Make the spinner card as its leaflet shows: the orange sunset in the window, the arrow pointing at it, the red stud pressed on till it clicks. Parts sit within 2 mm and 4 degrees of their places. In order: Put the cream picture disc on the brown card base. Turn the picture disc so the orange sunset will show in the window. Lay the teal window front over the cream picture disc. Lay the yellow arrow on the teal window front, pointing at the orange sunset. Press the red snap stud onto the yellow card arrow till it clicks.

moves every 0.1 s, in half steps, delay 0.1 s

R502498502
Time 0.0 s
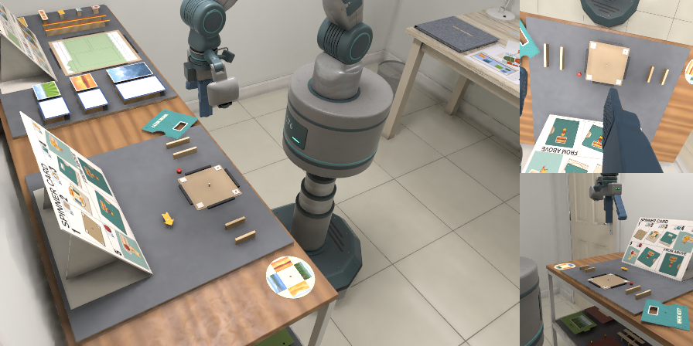C543 R474663478500600500542500409090e538551530

B496502500
B485508500
B472515500
R510494501 B461521500
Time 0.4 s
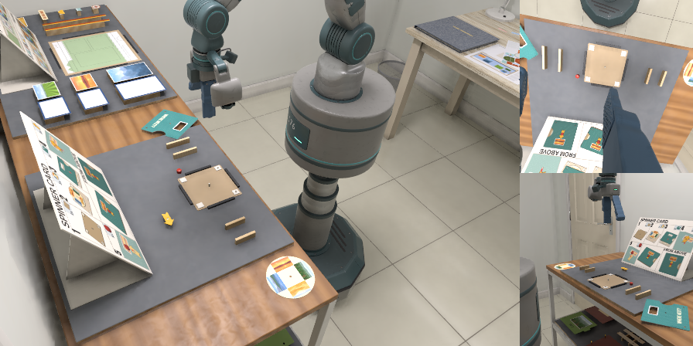C543 R478664478500600500542500409090e541551530

B453525500
B451526500
B454524500
B462520500
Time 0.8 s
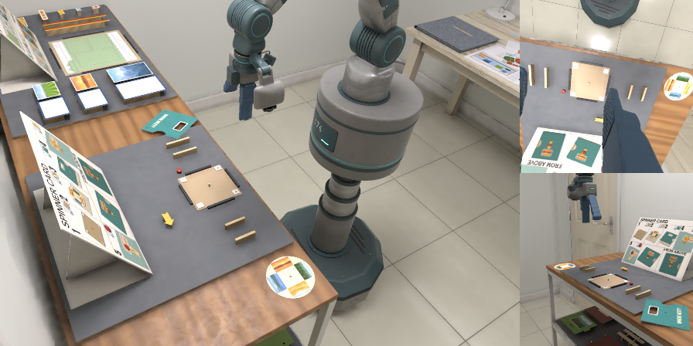C543 R501663476500600500542500409090e562550529

B473514500
B487507500
hold
hold
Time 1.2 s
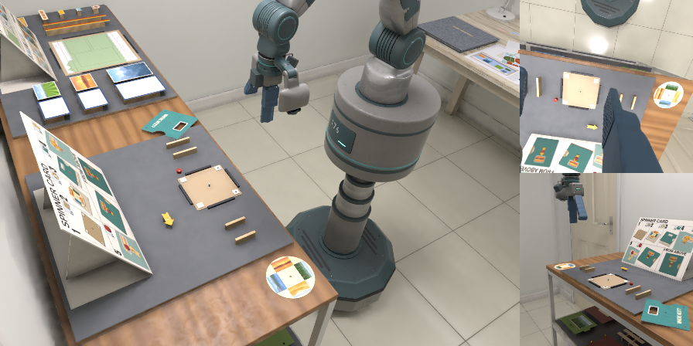C543 R512663476500600500542500409090e575551528

hold
hold
hold
hold
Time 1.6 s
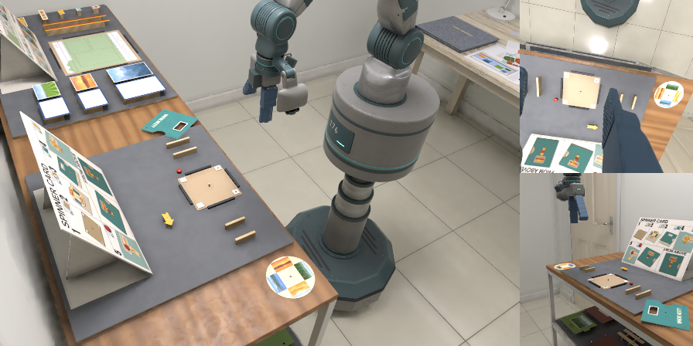C543 R512663476500600500542500409090e575551528

hold
R503508490498506502460
R504520474494514506460
R506538451491526509460
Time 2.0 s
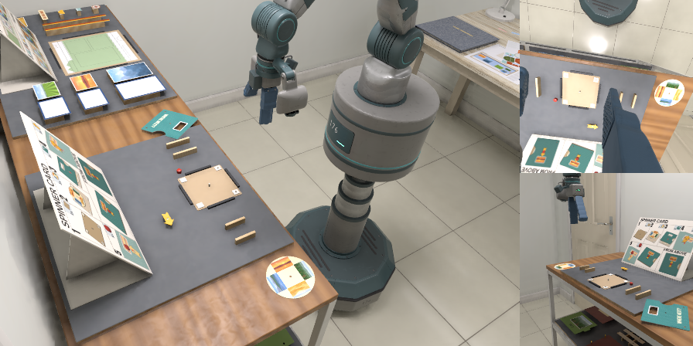C543 R512665474499600499539500408082e575551527

R509550433487534511460
R510560421481540512460
R509564415477544512466
R509564415475544508500
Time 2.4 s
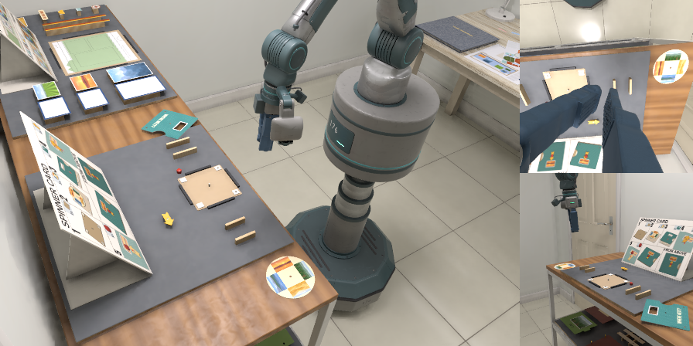C543 R513677459489599490514492401001e573554520

R511564415474544506500
R509564415474544504500
R511564415476544500500
R512564417482544495500
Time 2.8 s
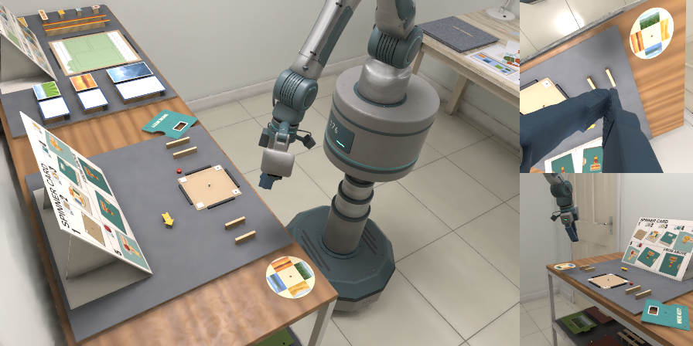C543 R514691440481596479481475405000e570561508

R512564419487542493500
R512566419493542490500
R512566419495542490500
R512564419496544494500
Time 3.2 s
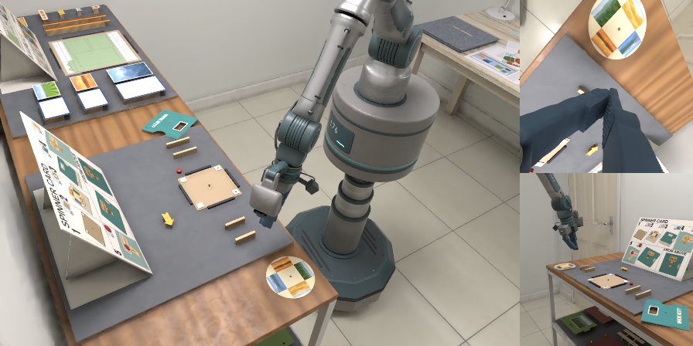C543 R516706421480596479450471418000e567574493

R512564421496544496500
R512562423494542498500
R509556429492540501500
R506540447494530500500
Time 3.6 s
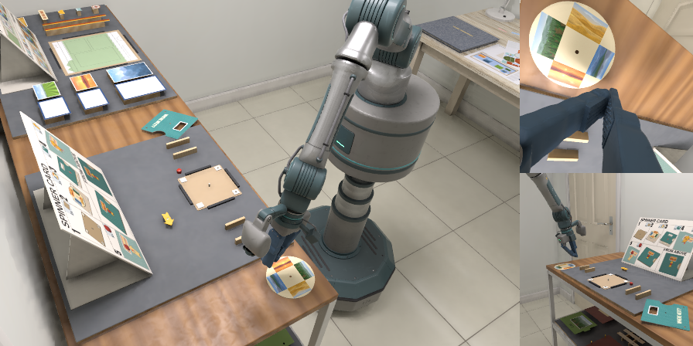C543 R518721404476596483426471439000e567592478

R504524468494520500500
R503510486
R502500498498502502500
hold
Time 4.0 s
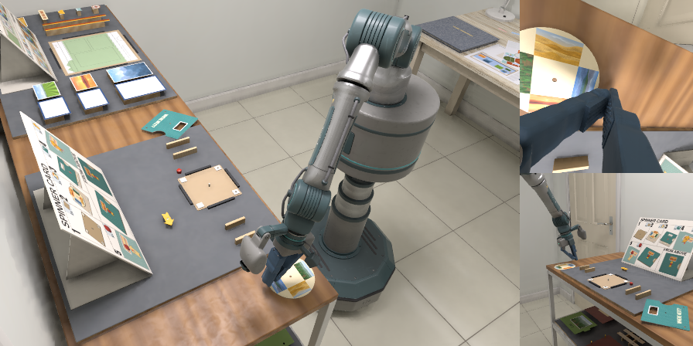C543 R518726397474595484419470450000e568601472

hold
R500498502
hold
R500496504
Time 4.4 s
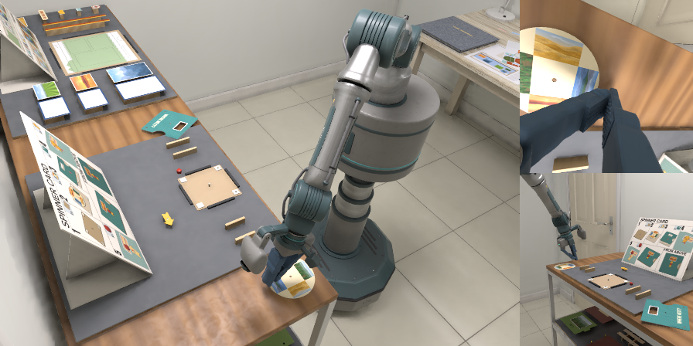C543 R518726397474595484419469450000e568601472

hold
R502494504
hold
hold
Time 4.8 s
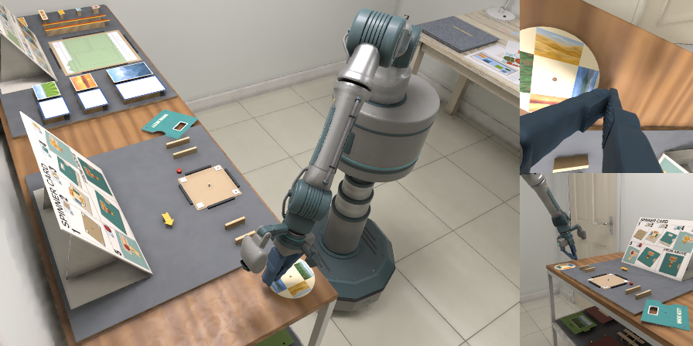C543 R518726397474595484419469450000e568601472

hold
R500508502
R502518500
R502528500
R502528498
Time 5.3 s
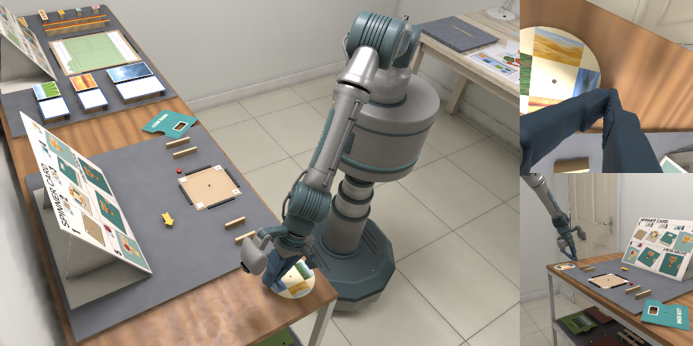C543 R518728397474595484419469450000e568603471

R502522502
R502512502
R504502504
R506500506
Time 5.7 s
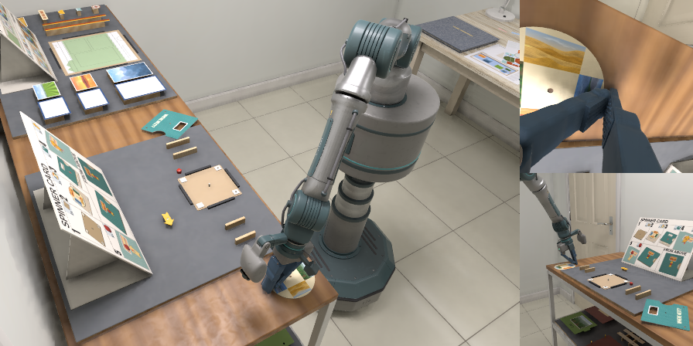C543 R519733397474595484419469450000e567606470

R509500507
R513500511
R519500515
R525500518
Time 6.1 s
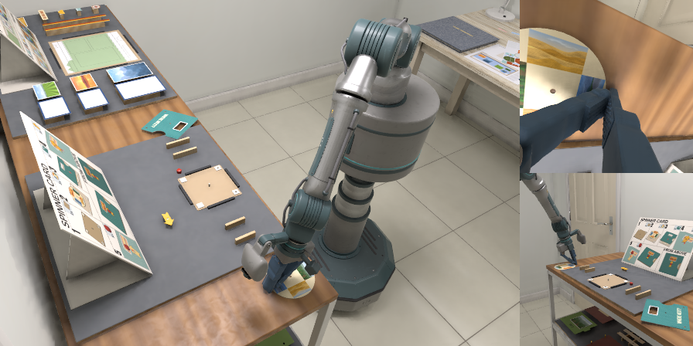C543 R519733397473595484419469450000e568605470

R532500522502500498500
R534502525
R536500527
R538500527502500496500
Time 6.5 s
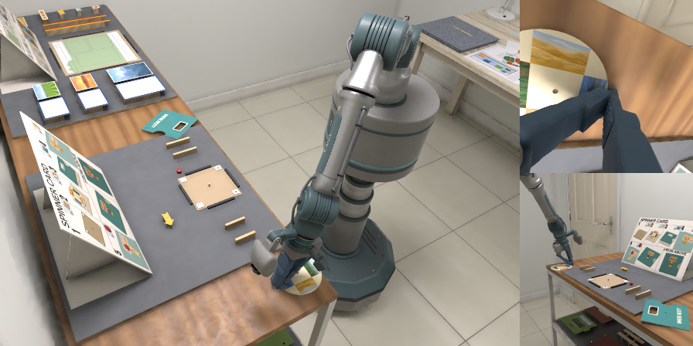C543 R525733401473595484419469450000e570602471

R532500522
R523500516
R513500511
hold
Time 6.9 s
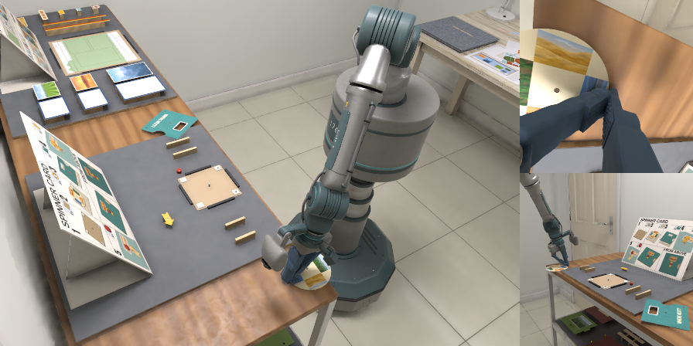C543 R531733405475596484418471450000e573598471

hold
hold
R500496502
R498490500
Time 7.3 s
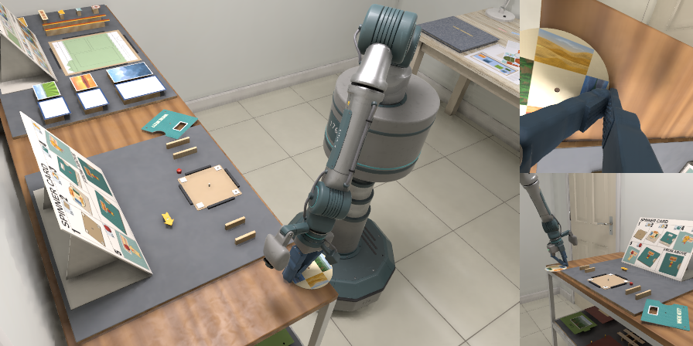C543 R532733405475596484419471450000e573598471

R498482500500498500500
R500474502502494500500
R506470506504480500500
R511470509508462501500
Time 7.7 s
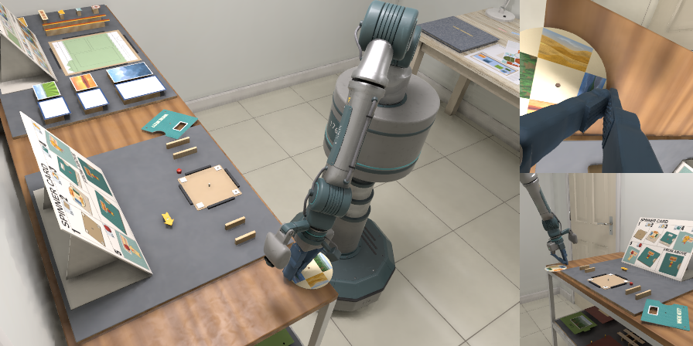C543 R532730405476596485421471446000e573596472

R517478513512440501500
R523486514514422501500
R527492518514414501500
R529494518512410501500
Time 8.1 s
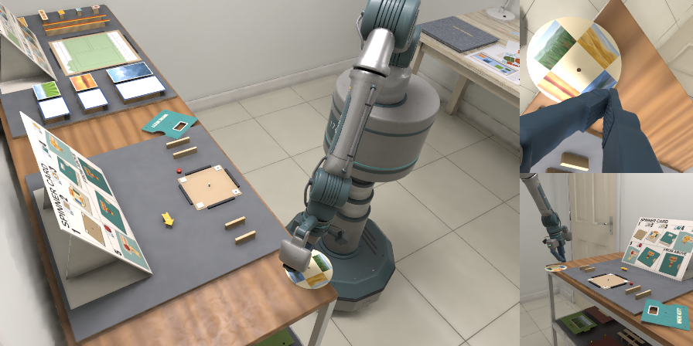C543 R536726407483597484456477413000e573592475

R527492516508410503500
R527494518506410504500
R527494518504410504500
R525492518502410504500
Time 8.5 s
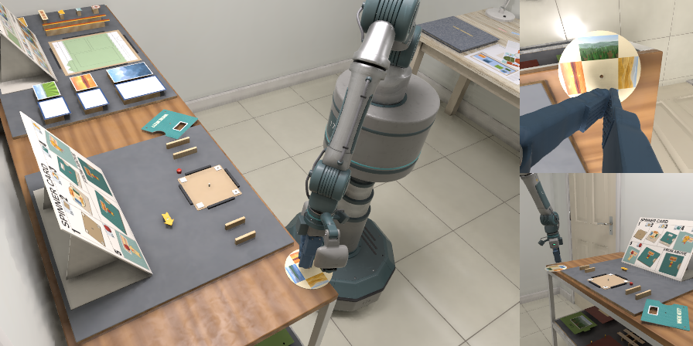C543 R542725410492598481521483404000e573588477

R525492516500410506500
R527494516497410508500
R527494516495410508500
R525492518495412510500
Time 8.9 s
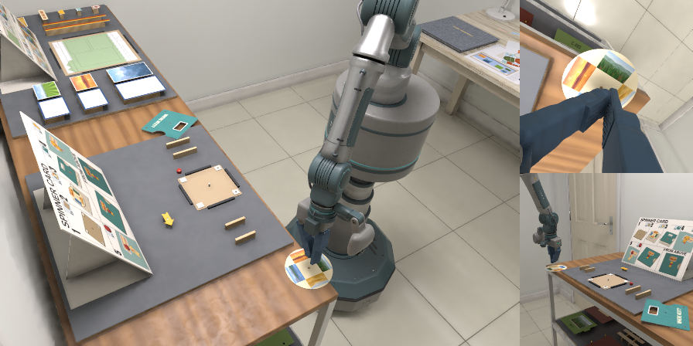C543 R548724413500598478577486438000e573586479

R525494518493418515500
R527496516489426519522
R523500514486446529500
R521504514483468539500
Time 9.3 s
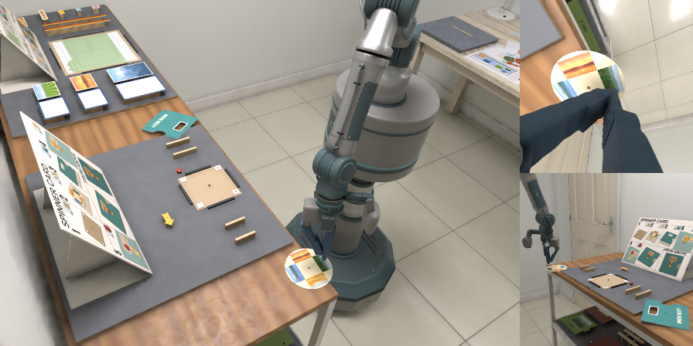C543 R553724416501596473600497492000e574582481

R517506515485482543500
R511506513487490545500
R509508515489494545500
R513508517492492555500
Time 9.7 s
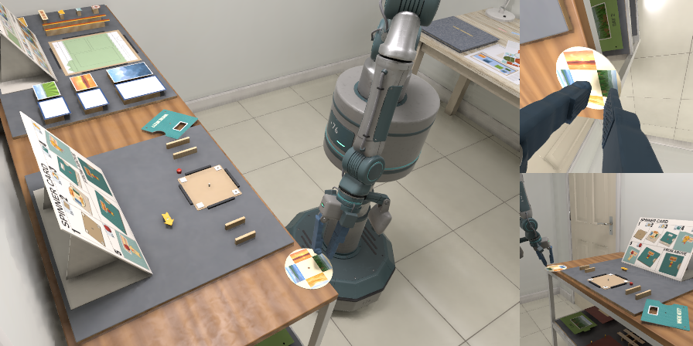C543 R556726418474589463596529503022e584580479

R515506517491488567500
R517506519494484577500
R517504517496484581500
R517506515496486583500
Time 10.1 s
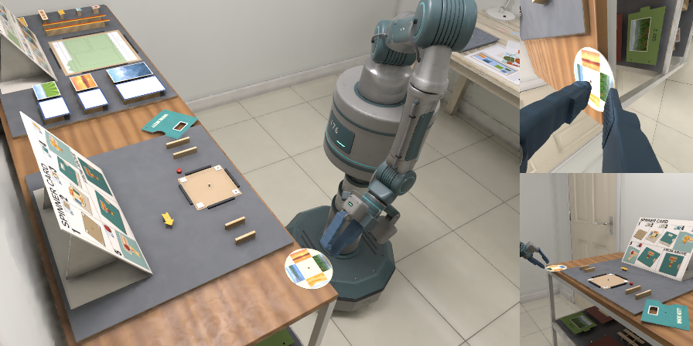C543 R560727421439565455569572510022e599589469

R515510513494488583500
R507520510488494573500
R500528504481498560500
R498526502481498542500
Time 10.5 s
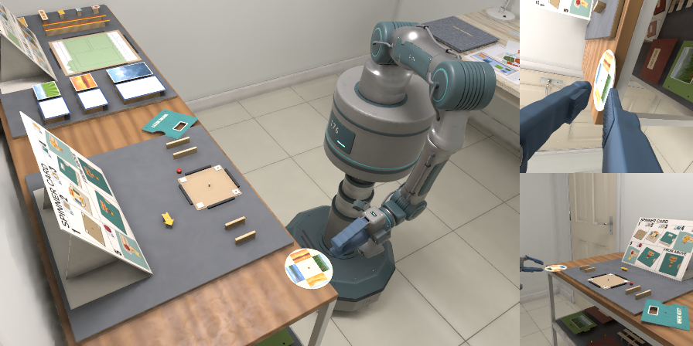C543 R562731423417522449519598510022e616618457

R498520502486500525500
R500510502
hold
R500498500498498500500
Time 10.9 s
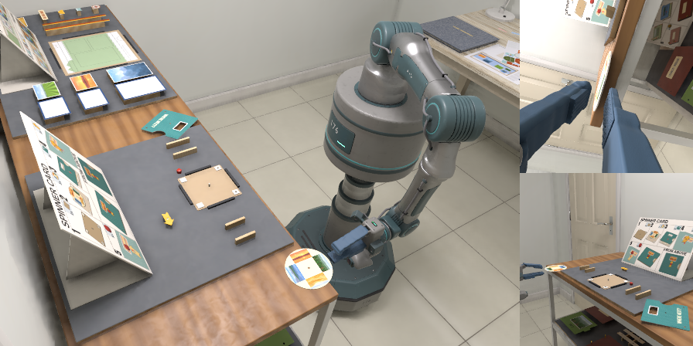C543 R562734423415504448503600502022e618637454

hold
R500498502500500500500
R500498502
R492498497
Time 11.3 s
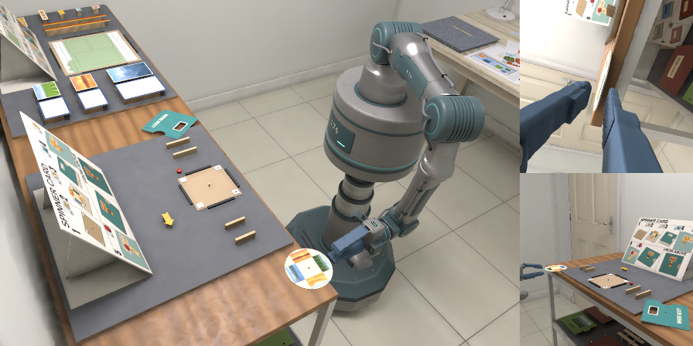C543 R561734423415503447503600502022e618638454

R483496489
R473494484
R468494480
R471492482
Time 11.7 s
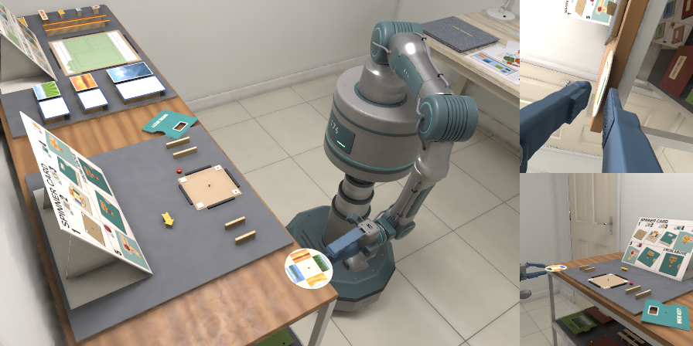C543 R557734420415503448503600502022e614637454

R477488486
R487486493
R496486498
hold
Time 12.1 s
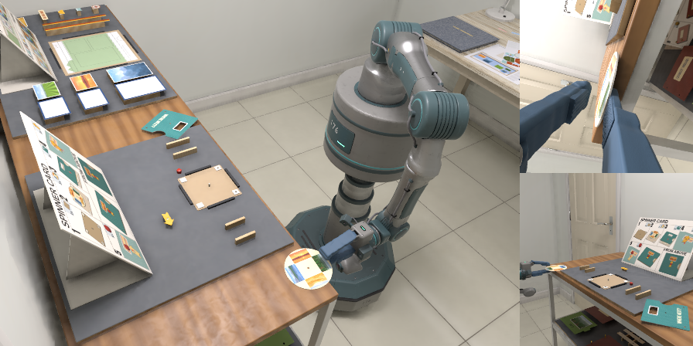C543 R552732417415503447503600502022e608636454

hold
R502498504500500500478
hold
hold
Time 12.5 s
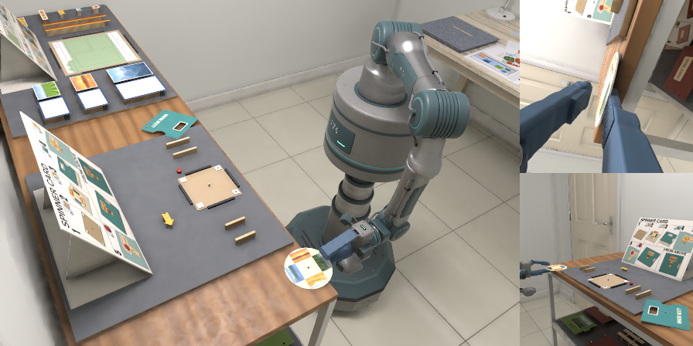C543 R553732417415504447503600502014e608635454

hold
hold
hold
R500482502
R498466506
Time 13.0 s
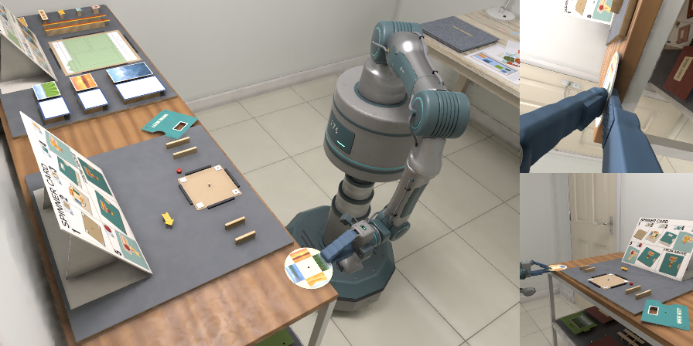C543 R553732417415504447503600502001e609635454

R489454517502500498500
R476448528502500496500
R457454545502500496500
R443468561504500498500
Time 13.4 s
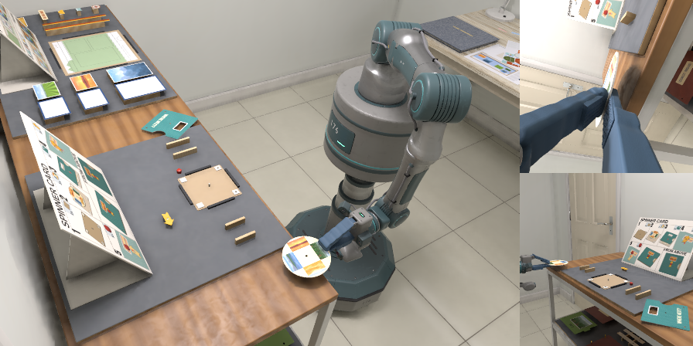C543 R549722421415506447506600503001e606625455

R431480568506500498500
R427488570508500497500
R425494572510498497500
R423496570510498497500
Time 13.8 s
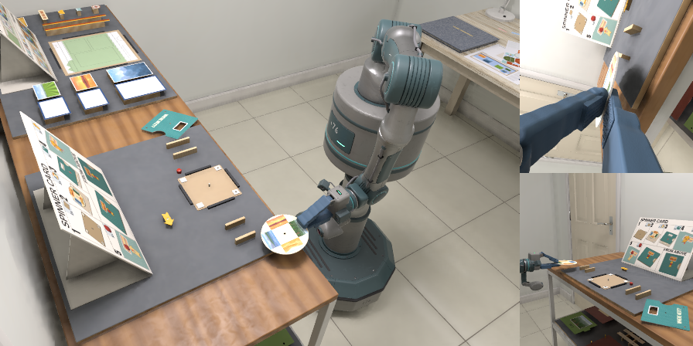C543 R534719436416512447508599509001e590618459

R423496570508500495500
R423498570506500496500
R423498570502500496500
R423498570
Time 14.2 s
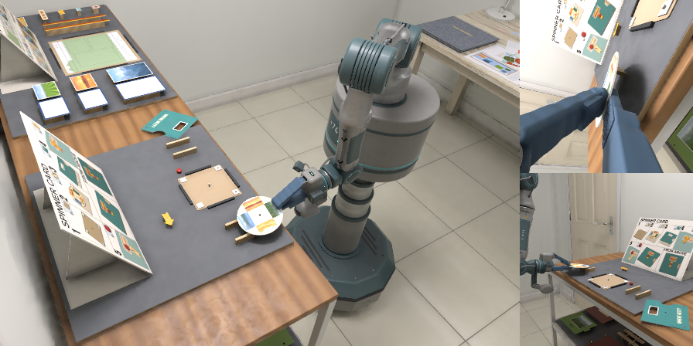C543 R518719452417518447512598515001e566615467

R423496570496502496500
R423496568
R425498568494502498500
R429500566494502500500
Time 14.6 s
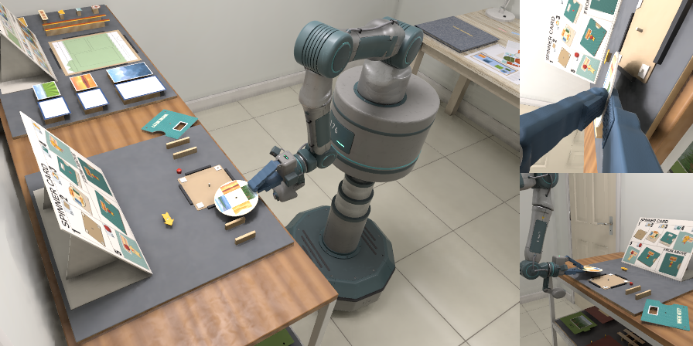C543 R501719467417518448514598512001e543615483

R436504557494502500500
R446508548
R455510542
R460510533
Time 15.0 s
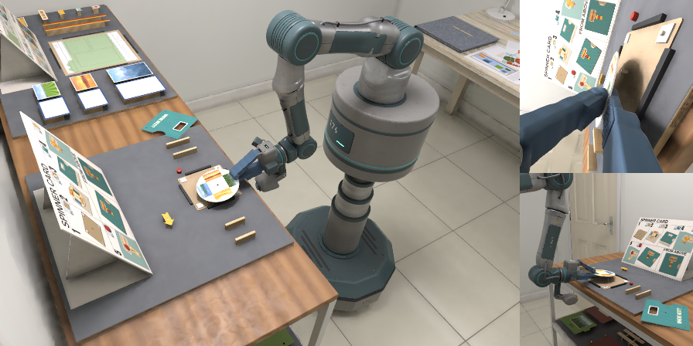C543 R488721479416516448514599509001e527618499

R472510524
R483506515502500498500
R495500508
R500498504
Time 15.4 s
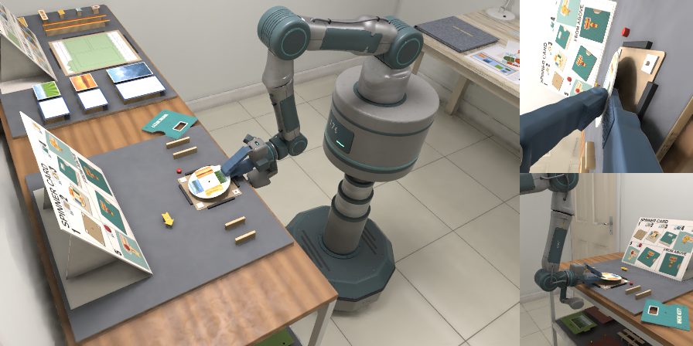C543 R482723483416517448515599509001e522619508

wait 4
R502496500
hold
R502498500
R502498500
hold
hold
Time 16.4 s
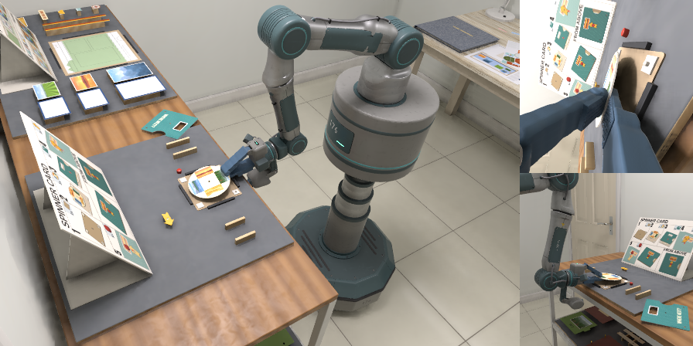C543 R483723483416518448515598509001e522619508

R502498502
R502500504
R502504504
R500504504
R500504504
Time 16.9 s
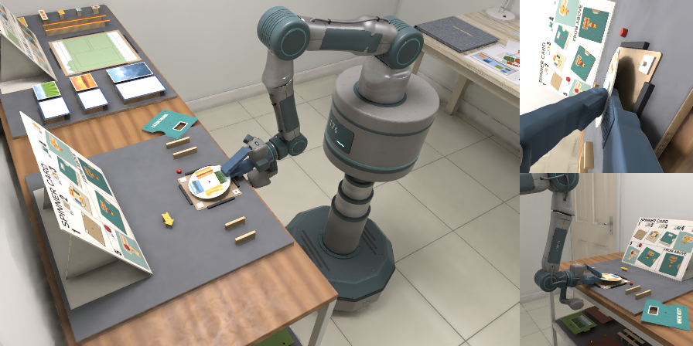C543 R483724484416518448515598509001e522619508

R502504502
R502504500
R502502500
R502502502
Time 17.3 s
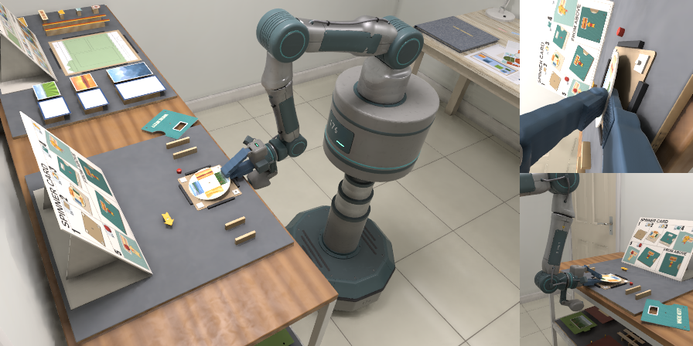C543 R483725484416517448515598509001e521621508

hold
hold
R502498502
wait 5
R500498502
R500498502500500500514
R500498502500500500506
hold
hold
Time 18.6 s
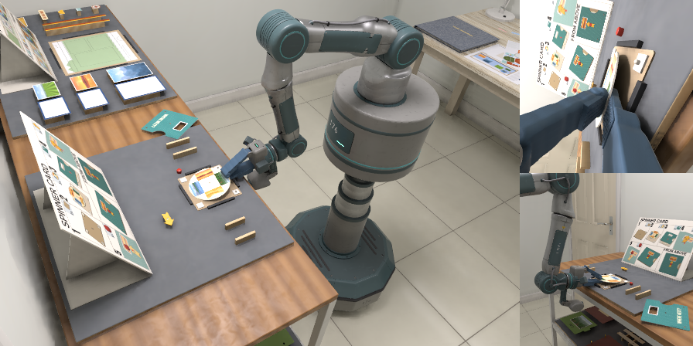C543 R483725484416518448515598509005e521621508

hold
R504498504
R506498506
R513498507
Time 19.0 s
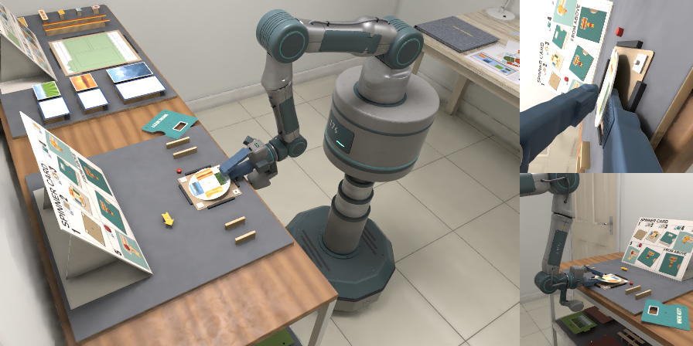C543 R483725484416518448515598509012e521621508

R517498511
R523498516
R527500518
R527502518
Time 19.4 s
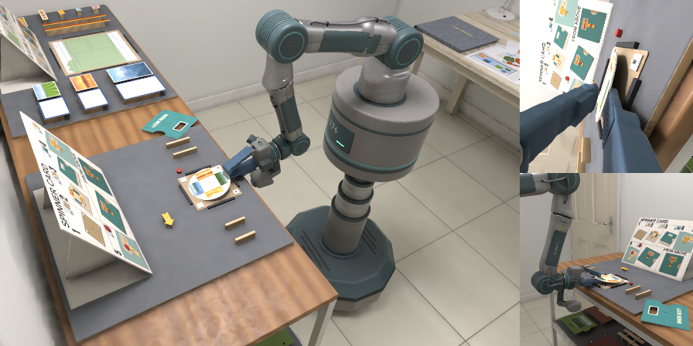C543 R486725486416517448515598509012e521622509

R523502516
R519496513503500492500
R517488509509500483488
R512478505514502473500
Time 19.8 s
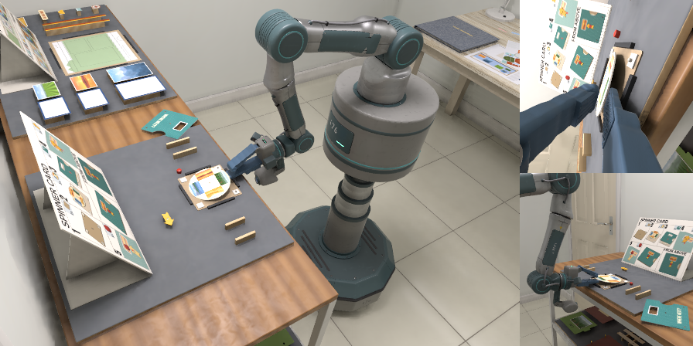C543 R489724488417520448518598510012e520622509

R506474498519504464500
R501484492519508456500
R501496488518512450500
R499502486516516447500
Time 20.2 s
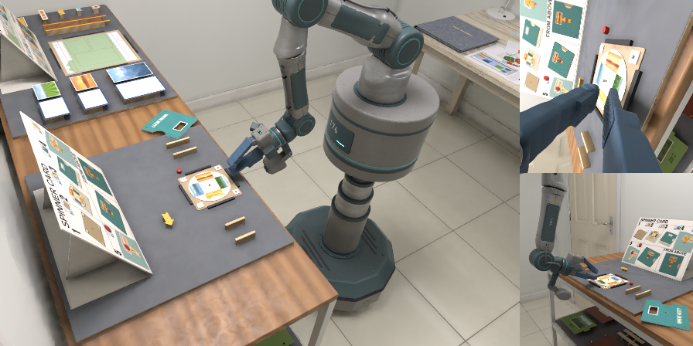C543 R490721487425548456545587520006e529599510

R501502486514520447500
R501502486512522447500
R503502486510524445500
R503502486510526443500
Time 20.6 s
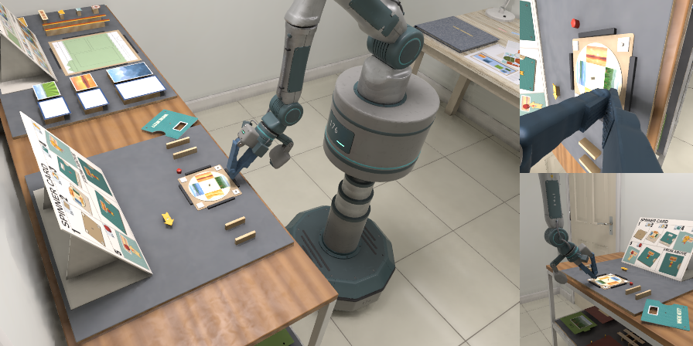C543 R489722483444578471577561516000e541580512

R503502486510528443500
R505502486507530441500
R507500485507530439500
R507500483505530435500
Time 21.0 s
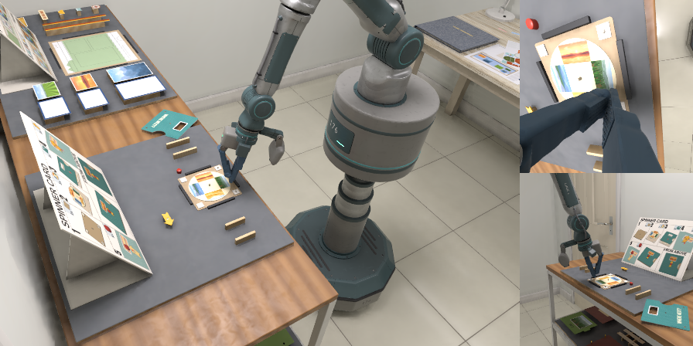C543 R490723480478596483597522498000e544576514

R507500483505528435500
R507498483505526435500
R507498485505522437500
R505506490504516450500
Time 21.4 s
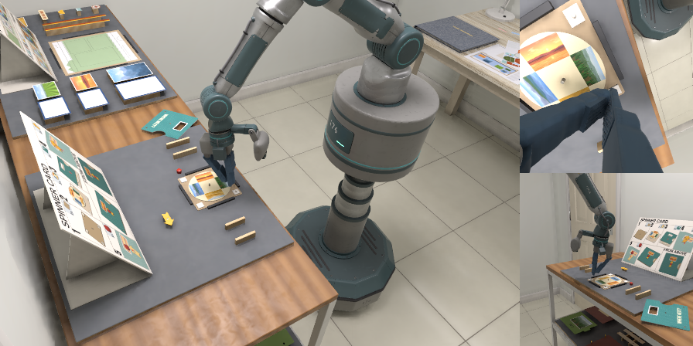C543 R490722475522597486594476478000e535586514

R506514494503510464500
R506516498500506480500
R504514502499502492500
hold
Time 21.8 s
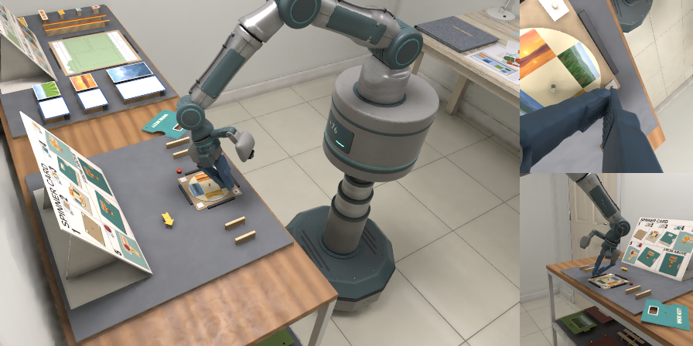C543 R491725474543589485584455471000e526600514

hold
hold
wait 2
R500512502
R498524502
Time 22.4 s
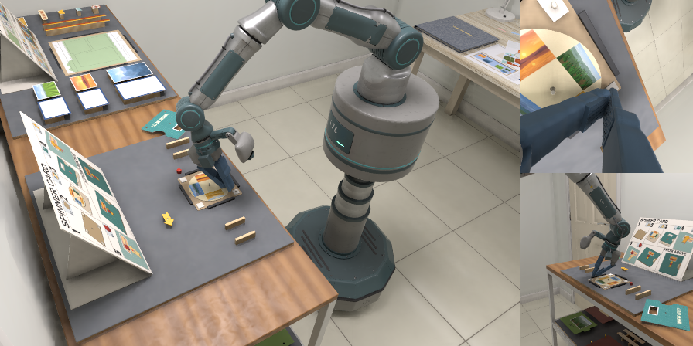C543 R491725474543589485584455471000e525602514

R498522502
R500510502
R498504502
R496500504500498500500
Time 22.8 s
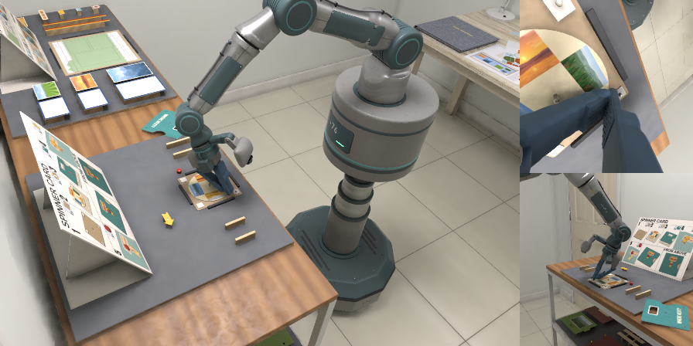C543 R490730474543589485584455471000e524605513

R497500512500484500500
R499502518500470500500
R502502522500462502500
R502502524500460502500
